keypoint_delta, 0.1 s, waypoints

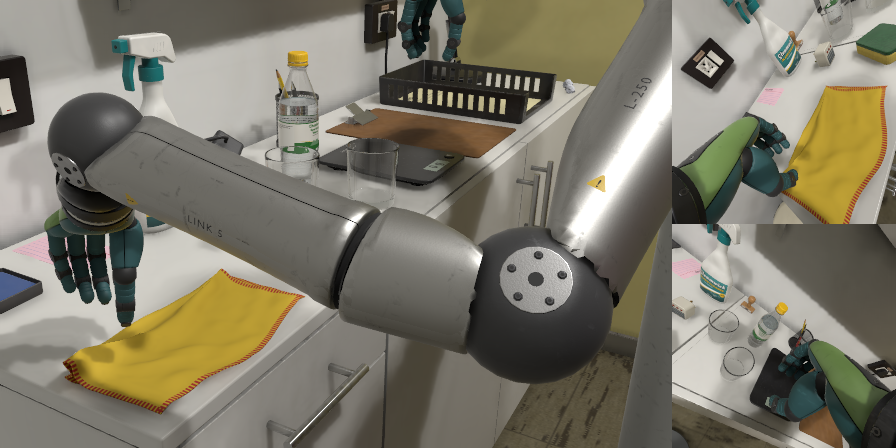R 141 195 1123, 0 100 -1, -85 1 53, 39, tips 15 20 124, 21 73 126, 4 74 125, -12 75 121, -27 76 109. L -208 355 648, -1 100 3, 43 3 -90, 34, tips 15 -22 124, 21 -71 125, 4 -71 125, -12 -72 122, -27 -74 109. Camera 424, 0 39 92, 100 -1 0

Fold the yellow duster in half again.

R499500500506499497498501502t500500500m500500500r500500500 L493501493507501501489500501t500500500i500499500m500501500r500500500l500500500
